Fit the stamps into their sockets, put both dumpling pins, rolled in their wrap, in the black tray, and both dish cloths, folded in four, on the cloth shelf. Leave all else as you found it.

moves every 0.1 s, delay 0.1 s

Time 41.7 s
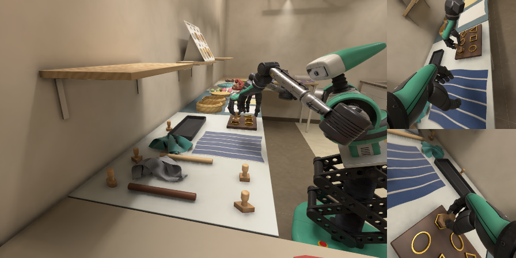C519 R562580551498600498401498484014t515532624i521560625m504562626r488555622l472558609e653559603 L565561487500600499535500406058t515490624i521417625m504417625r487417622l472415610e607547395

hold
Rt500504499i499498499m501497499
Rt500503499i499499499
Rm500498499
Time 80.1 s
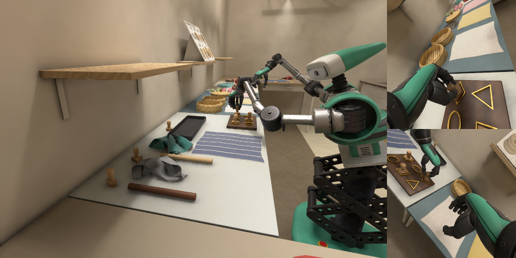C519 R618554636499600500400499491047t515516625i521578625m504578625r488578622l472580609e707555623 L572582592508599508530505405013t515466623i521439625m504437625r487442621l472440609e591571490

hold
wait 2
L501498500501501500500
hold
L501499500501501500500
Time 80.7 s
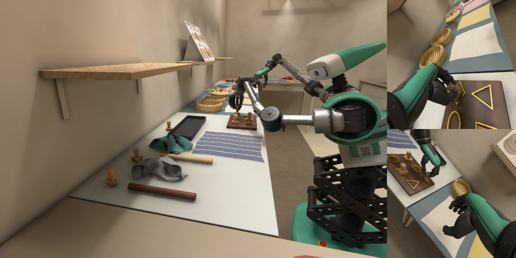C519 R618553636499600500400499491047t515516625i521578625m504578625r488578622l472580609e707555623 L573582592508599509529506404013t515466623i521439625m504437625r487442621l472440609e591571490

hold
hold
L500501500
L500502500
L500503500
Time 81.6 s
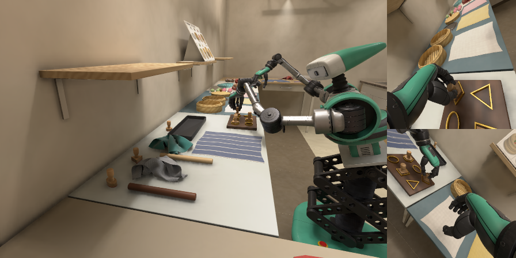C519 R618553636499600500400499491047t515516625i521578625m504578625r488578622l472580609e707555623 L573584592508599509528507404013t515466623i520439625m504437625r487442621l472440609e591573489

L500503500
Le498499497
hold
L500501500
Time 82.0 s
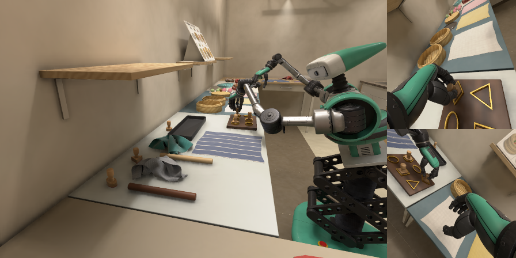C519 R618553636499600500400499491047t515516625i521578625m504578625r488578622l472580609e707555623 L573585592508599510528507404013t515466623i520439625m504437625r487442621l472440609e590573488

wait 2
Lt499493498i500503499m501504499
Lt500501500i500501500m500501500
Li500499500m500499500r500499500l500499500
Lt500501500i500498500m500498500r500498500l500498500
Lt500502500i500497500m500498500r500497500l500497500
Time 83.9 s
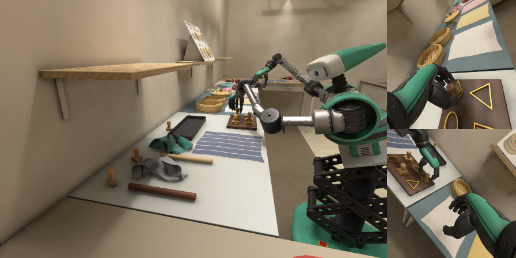C519 R618553636499600500400499491047t515516625i521578625m504578625r488578622l472580609e706555623 L573585592508599509528507404043t515482624i521424625m504424625r487424621l472421609e590573488

L501493499
L500488499
L500483498
L501477496500499500500
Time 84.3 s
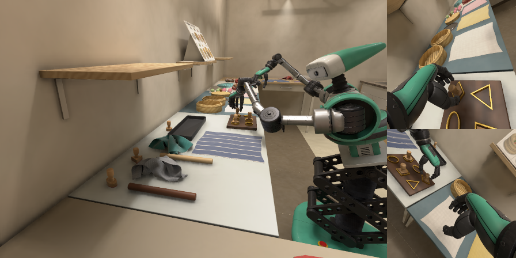C519 R618553636499600500400499491047t515516625i521578625m504578625r488578622l472580609e706555623 L573582592508599509528507404043t515482624i521424625m504424625r487424621l472421609e590572489

L500472493498497501500
L499472486496494503500
L499475480495492504500r500499500
L500479479495492504500
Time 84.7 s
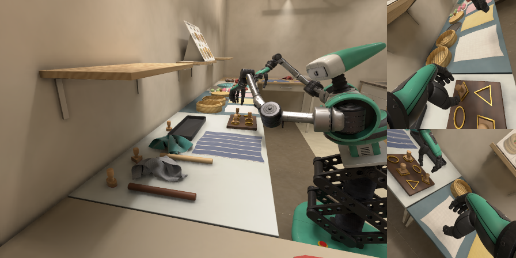C519 R618554636499600500400499491047t515516625i521578625m504578625r488578622l472580609e706555623 L573571587505600506534504406043t515482624i521424625m504424625r487424621l472421609e589566489

L500482482495494504500
L500488488496496502500
L500493494497498501500
L500497498499499501500
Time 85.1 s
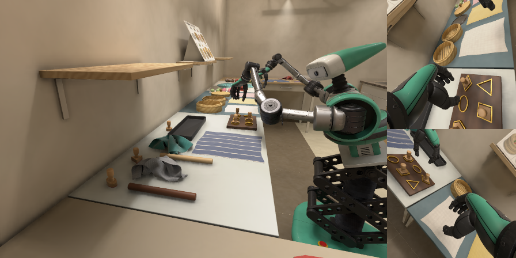C519 R618553636499600500400499491047t515516625i521578625m504578625r488578622l472580609e706555623 L572564580500600500542500409043t515482624i521424625m504424625r487423621l472421609e588561486

hold
hold
hold
B504506495
B510515485
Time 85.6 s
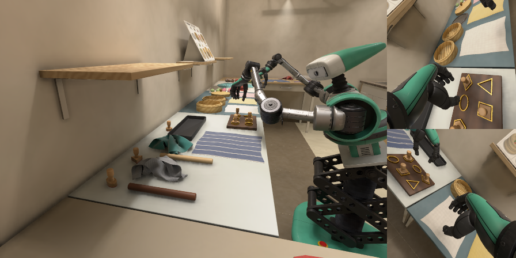C519 R618554636500600500400499491047t515516625i521578625m504578625r488578622l472580609e706555623 L572564580500600500542500409043t515482624i521424625m504424625r487423621l472421609e588561486

B517526475
B523535468
B528541462
B531545457
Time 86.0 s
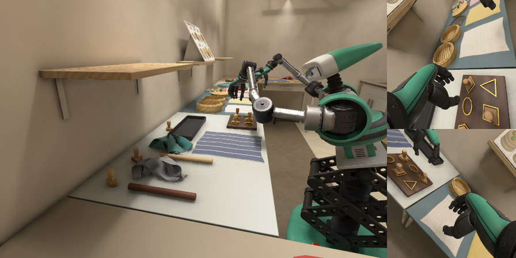C519 R618553635499600500400499498047t515516625i521578625m504578625r488578622l472580609e705555616 L568564583499600500536500407043t515482624i521424625m504424625r487423621l472421609e577561488

L500500500 B532547454
B532546455
B530543459
B525538465
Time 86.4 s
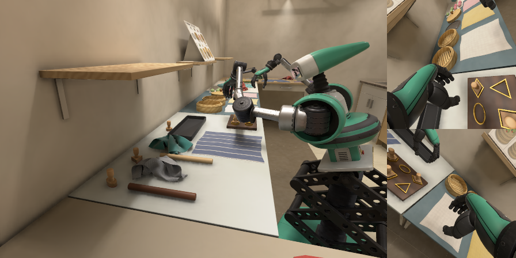C519 R616553635499600500401499511047t515516625i521578625m504578625r488578622l472580609e700555604 L560564589500600500523500403043t515482624i521424625m504424625r487423621l472421609e556561494

B519530472
B513519482
B506509492
hold
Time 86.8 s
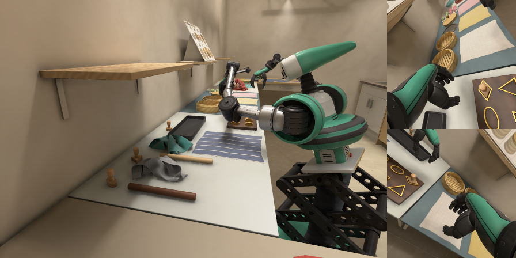C519 R614553634500600500402500520047t515516625i521578625m504578625r488578622l472580609e696555597 L555564593500600500515500401043t515482624i521424625m504424625r487423621l472421609e544561500

hold
hold
hold
hold
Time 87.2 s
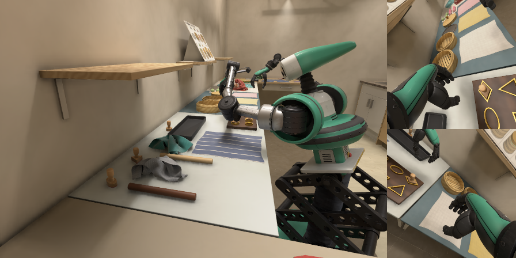C519 R615553634499600500402499520047t515516625i521578625m504578625r488578622l472580609e696555596 L556564594499600500515500401043t515482624i521424625m504424625r487423621l472421609e543561500

hold
hold
L497500495500499500500
L493500488501497500500
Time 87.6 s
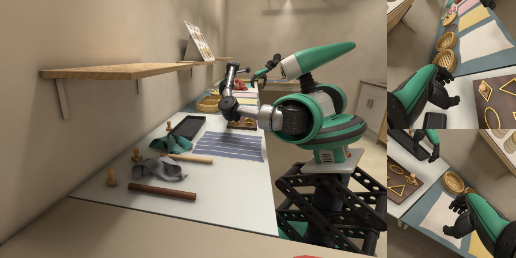C519 R615553634499600500402499520047t515516625i521578625m504578625r488578622l472580609e696555596 L555564594500600500515500401043t515482624i521424625m504424625r487423621l472421609e543561500

L485500477502494501500e483506481
L478499468502492501500e475502470
L472499460502490501500e473504463
L469500455502489501500e475509460
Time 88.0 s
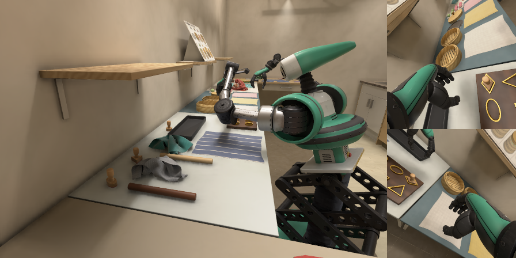C519 R615553634499600500402499520047t515516625i521578625m504578625r488578622l472580609e696555596 L549564585498600503523503403043t515482624i521424625m504424625r487423621l472421609e536563491

L469501454502488501500e479510459
L469502455502488501500
L468502457502488501500
L467502458502488501500
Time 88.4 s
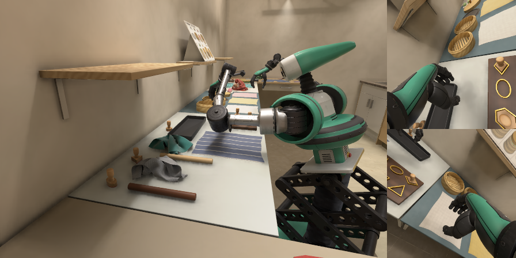C519 R615553634499600500402499520047t515516625i521578625m504578625r488578622l472580609e696555596 L536564566495600506539508408043t515482624i521424625m504424625r487423621l472421609e527567473

L466502457502488501500
L466502454502488501500
L468502452503488502500
L470502451502488502500e500500448
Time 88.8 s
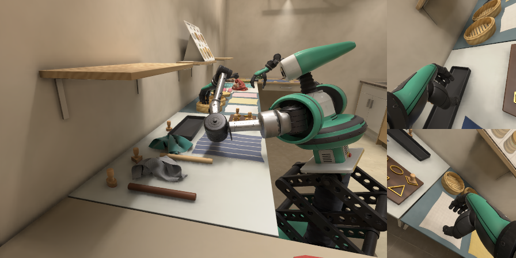C519 R615554634499600500402499520047t515516625i521578625m504578625r488578622l472580609e696555596 L521566546492599509555512418043t515482624i521424625m504424625r487423621l472421609e523571454

L472501451502488501500
L474500451502489502500
L474501450502490502500
L473501449501490502500
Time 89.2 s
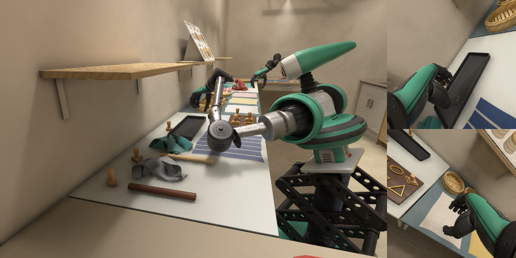C519 R615553634499600500402499520047t515516625i521578625m504578625r488578622l472580609e696555596 L509566525487598512568518429043t515482624i521424625m504424625r487423621l472421609e525571431

L476501447501489502500
L480500446502490502500
L482500446501490503500e550443436
L482501448501490503500e556444450
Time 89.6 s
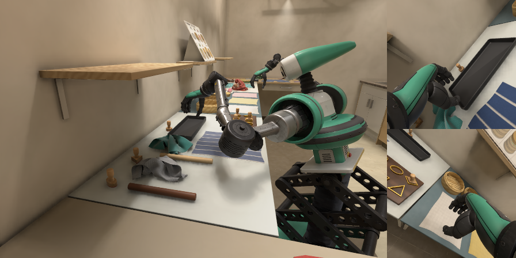C519 R615554634499600500402500520047t515516625i521578625m504578625r488578622l472580609e696555596 L498567502482598513578522441043t515482624i521424625m504424625r487423621l472421609e537560404

L480502448502490503500e554458464
L478502448502490503500
L478501447501490503500
L478503446501491502500
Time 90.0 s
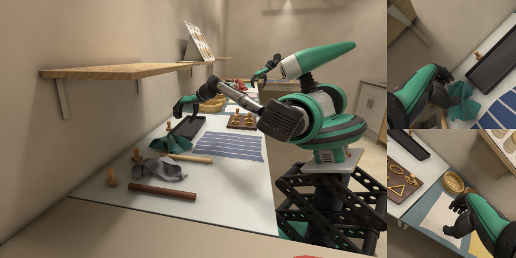C519 R615553634499600500402499520047t515516625i521578625m504578625r488578622l472580609e696555596 L489568480476596512584527454043t515482624i521424625m504424625r487423621l472421609e560540386

L478504447501491502500
L478505448501490503500
L478505450501490503500
L477504452501491501500
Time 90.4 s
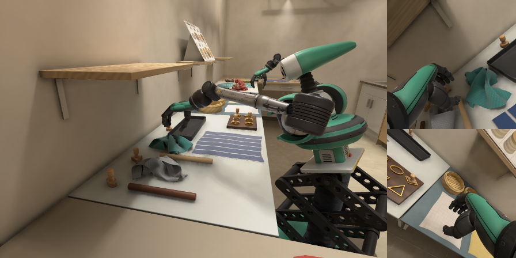C519 R615554634499600500402499520047t515516625i521578625m504578625r488578622l472580609e696555596 L480570456471595510589531467043t515482624i521424625m504424625r487423621l472421609e574536381

L477504455500492500500
L477504456500493500500
L476504457500493499500e498505500
L474504459499493498500
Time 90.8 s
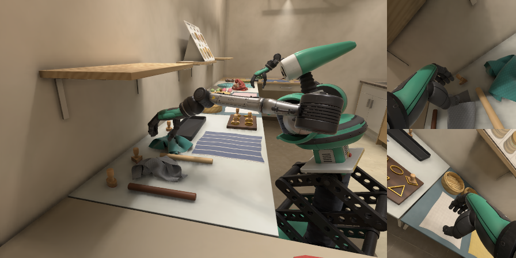C519 R615553634499600500402499520047t515516625i521578625m504578625r488578622l472580609e696555596 L470572436469595508592532478043t515482624i521424625m504424625r487423621l472421609e578536380

L474506464499494498500
L474506467499495498500
L474506467499495497500
L473507468499495497500
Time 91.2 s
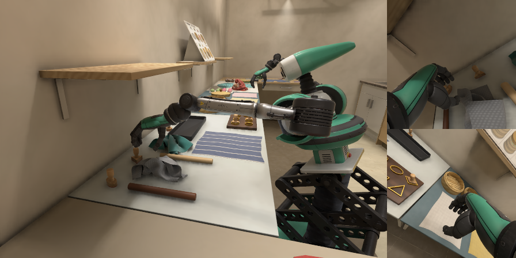C519 R615553634499600500402499520047t515516625i521578625m504578625r488578622l472580609e696555596 L458574419472596504595528486043t515482624i521424625m504424625r487423621l472421609e574538381

L472507473499496495500
L471506478499497493500
L469507484498498490500
L469508488498499489500
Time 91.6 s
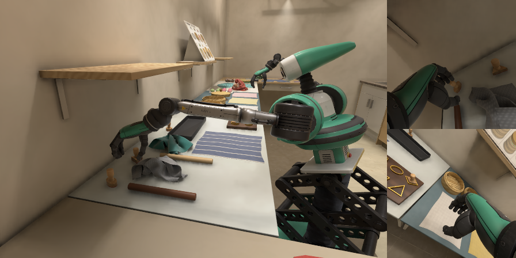C519 R615553634499600500402499520047t515516625i521578625m504578625r488578622l472580609e696555596 L446577407480598502598520491043t515482624i521424625m504424625r487423621l472421609e562542385

L471507492498500490500
L476506495498500491500
L484505497499499493500
L491505498499499496500
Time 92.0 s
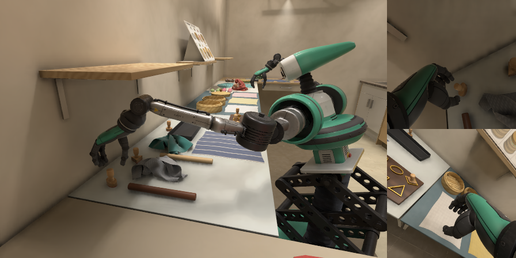C519 R615553634499600500402499520047t515516625i521578625m504578625r488578622l472580609e696555596 L435580403496600500600504491043t515482624i521424625m504424625r487423621l472421609e542554397

L496501499499500498500
hold
hold
hold
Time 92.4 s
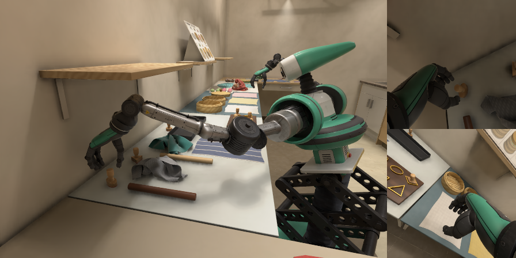C519 R615553634499600500402499520047t515516625i521578625m504578625r488578622l472580609e696555596 L433582402501600500600499491043t515482624i521424625m504424625r487423621l472421609e536559405

hold
hold
L499499500
hold
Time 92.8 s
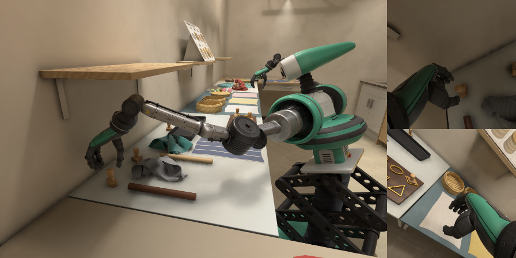C519 R615553634500600500402499520047t515516625i521578625m504578625r488578622l472580609e696555596 L433582402500600500600499492043t515482624i521424625m504424625r487423621l472421609e536559404

L500499501
hold
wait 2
L500502500
L500504500
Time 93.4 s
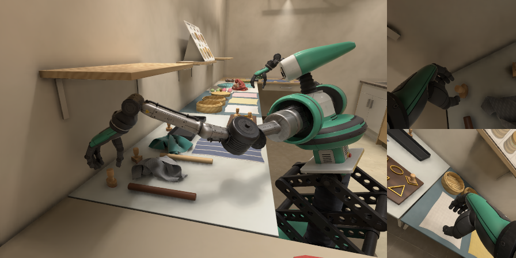C519 R615553634499600500402499520047t515516625i521578625m504578625r488578622l472580609e696555596 L432582403500600500600500492043t515482624i521424625m504424625r487423621l472421609e535559405

L499507500
L499510500
L499512500
L498511500
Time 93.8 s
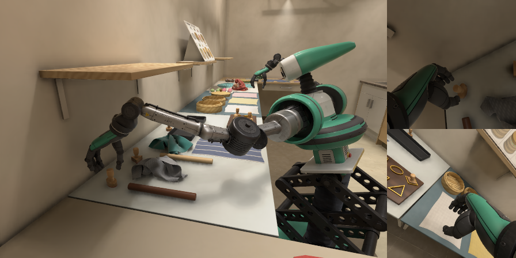C519 R615553634499600500402499520047t515516625i521578625m504578625r488578622l472580609e696555596 L432585403501600500600499492043t515482624i521424625m504424625r487423621l472421609e536559404

L498508501
L499505501
hold
L501500500
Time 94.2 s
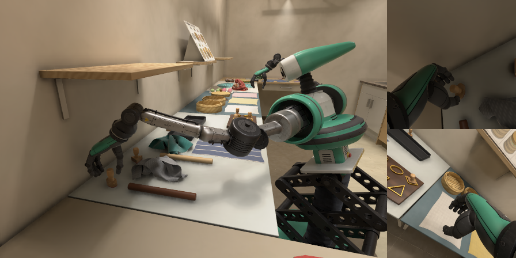C519 R615553634500600500402500520047t515516625i521578625m504578625r488578622l472580609e696555596 L431589403500600500600499492043t515482624i521424625m504424625r487423621l472421609e537560404

hold
hold
Lt500497500i500502500m500503500r500502500l500503500
Lt500492500i500508500m500508500r500508500l500509500
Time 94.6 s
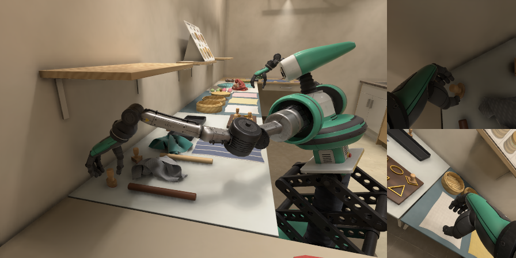C519 R615553634499600500402499520047t515516625i521578625m504578625r488578622l472580609e696555596 L431589403500600500600499492043t515482624i521424625m504424625r487423621l472421609e537560403

Lt500488500i500511500m500512500r500512500l500513500
Lt500489500i500511500m500512500r500511500l500512500
Lt500497500i500501500m500501500r500506500l500504500
Lt501484495i500508498m500504498r500505500l501503500
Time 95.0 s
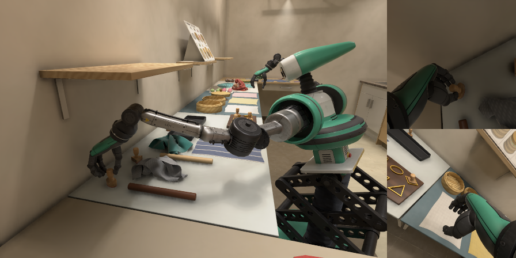C519 R615553634499600500402499520047t515516625i521578625m504578625r488578622l472580609e696555596 L431589403500600500600500492020t515471624i521436625m504436625r487435621l472435609e537560403

Lt500497500i500503500m500503500
Lt501492498i500505499m500504499r500504500l500504500
Lt503480492i499513495m501506498
Lt504469485i499518493m501507497
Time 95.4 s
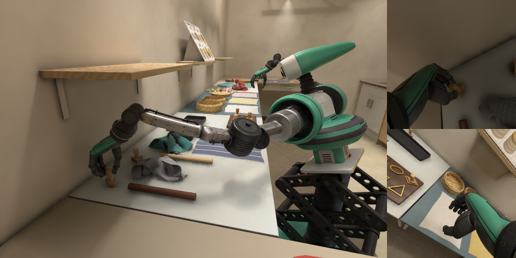C519 R615553634499600500402499520047t515516625i521578625m504578625r488578622l472580609e696555596 L431589403500600500600500492015t515467624i521437625m504438625r487439621l472437609e537560403

Lt503474488i499516494
Lt503476490i500517494m500508497r500502500l500502500
Lt502479491
Lt502480492i499516495m500508497
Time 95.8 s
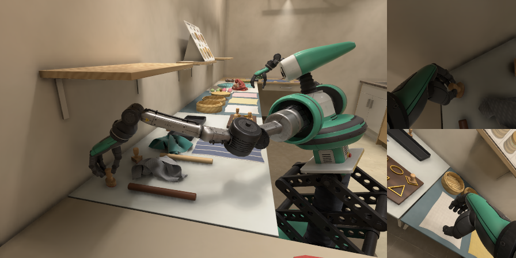C519 R615553634499600500402499520047t515516625i521578625m504578625r488578622l472580609e696555596 L431589403500600500600500492012t516464623i522436625m504438625r487441621l472439609e537560403

Lt502483494i498514496m501507498
Lt502485495i498512496m501506498
Lt501487495i499511497
Lt501488496i499509497m501505498
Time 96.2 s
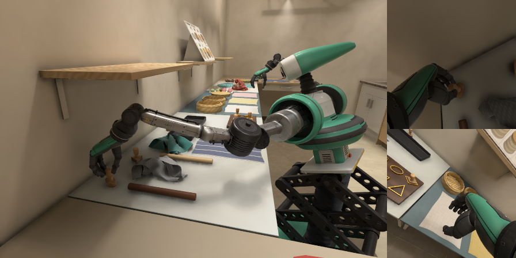C519 R615553634499600500402499520047t515516625i521578625m504578625r488578622l472580609e696555596 L431589403500600500600500492013t515465623i521437625m504438625r487442621l472440609e537560403

L500501499t501489497i500508498m501504499
Lt501490497i500509497
hold
Lt501492497i499507498m500503498
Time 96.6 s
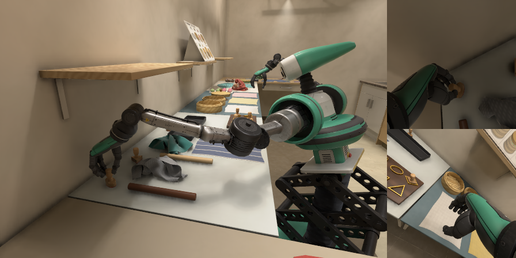C519 R615553634499600500402499520047t515516625i521578625m504578625r488578622l472580609e696555596 L432589403500600500600500492014t515466624i522437625m504438625r487442621l472440609e537560403

Lt500494498i499505499m500502499
L500498500500499501500t501491497i499506498
L501494499t501488496i499508498m500503499
L503487499500500502500t501487496
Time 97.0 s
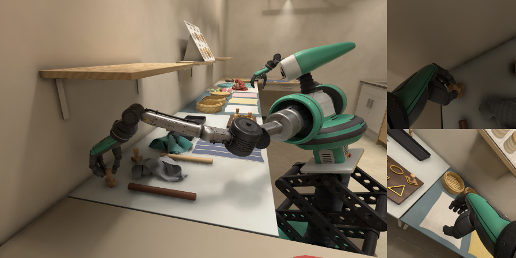C519 R615554634500600500402500520047t515516625i521578625m504578625r488578622l472580609e696555596 L431588403499600500600500492014t515467623i521437625m504438625r487442621l472440609e537559403

L505477499501501504500t501486496i499509497m500505498r500501500
L511473500501501507500m501505498
L521478501501501509500t501487496e538464467
L530485501501502509500e546468467
